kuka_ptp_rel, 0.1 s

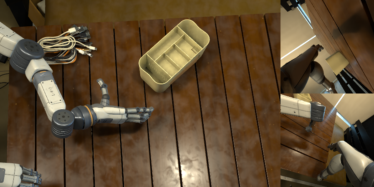R joints 99 26 -73 75 -95 76 -169, 550 -39 131, 0 0 -100, 79 62 0, 96, tips 15 -12 123, 21 106 124, 4 106 125, -13 107 122, -28 104 102. L joints 74 11 -45 47 -21 -95 -19, 609 338 98, -25 93 -26, -95 -18 24, 96, tips 15 36 106, 21 -129 107, 4 -130 108, -12 -131 104, -30 -123 86. Torso joints 433. Camera 879 44 1266, -19 26 -95, 76 65 2

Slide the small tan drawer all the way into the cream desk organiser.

END
